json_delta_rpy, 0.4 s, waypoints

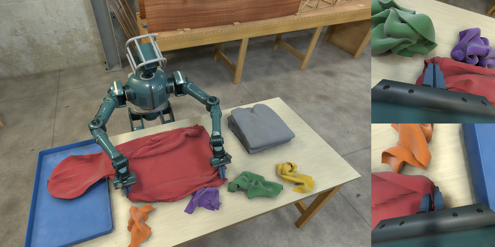R 692 -258 830, 35 1 -94, 2 -100 -1, 7. L 741 263 836, 57 0 -82, 1 -100 0, 4. Base. Camera 1340 -148 1938, -68 22 -70, 30 95 0

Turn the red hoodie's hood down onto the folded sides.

{"right": {"position": {"x": -23.4, "y": -2.0, "z": 50.3}, "rotation": {"roll": -0.5, "pitch": -2.1, "yaw": 0.0}}, "left": {"position": {"x": -43.6, "y": -12.2, "z": 85.5}, "rotation": {"roll": 0.6, "pitch": 0.3, "yaw": 0.5}, "grip": 0.00}, "base": {"forward": -0.2, "left": 0.2, "turn_left": 0.0}}
